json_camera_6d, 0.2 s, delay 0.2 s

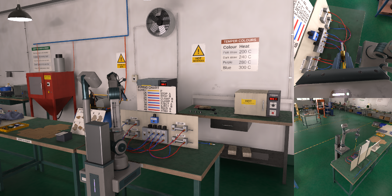R -185 10 2091, 52 85 3, -21 16 -96, 14. Base. Camera 1625, -3 -99 -16
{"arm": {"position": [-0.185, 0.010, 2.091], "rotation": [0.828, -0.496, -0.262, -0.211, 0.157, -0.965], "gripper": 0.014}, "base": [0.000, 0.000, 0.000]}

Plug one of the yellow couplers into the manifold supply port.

{"arm": {"position": [-0.209, 0.010, 2.105], "rotation": [0.833, -0.490, -0.257, -0.207, 0.156, -0.966], "gripper": 0.000}, "base": [0.000, 0.000, 0.000]}
